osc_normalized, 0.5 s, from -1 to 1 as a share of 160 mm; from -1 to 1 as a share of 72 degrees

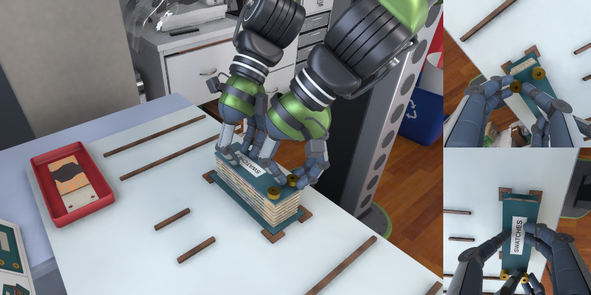R 463 117 95, 0 0 -100, -98 -18 0, 20, tips 0 -19 145, 12 18 146, -12 18 146. L 441 219 98, -2 1 -100, 81 -59 -2, 12, tips 0 15 145, 12 -14 147, -12 -13 146. Base. Camera 749 465 446, -46 -66 -60, -81 59 -3

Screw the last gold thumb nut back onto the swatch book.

[0.000, 0.000, 0.000, 0.000, 0.000, 0.000, 0.65, 0.000, 0.000, 0.000, 0.000, 0.000, 0.000, 0.000, -0.006, -0.006, -0.015, -0.007, -0.004, -0.003, -0.004, -0.496, 1.00, 0.000, 0.000, 0.000, 0.000, 0.000, 0.000, 0.000, -0.007, 0.004, 0.000, 0.000, 0.000]
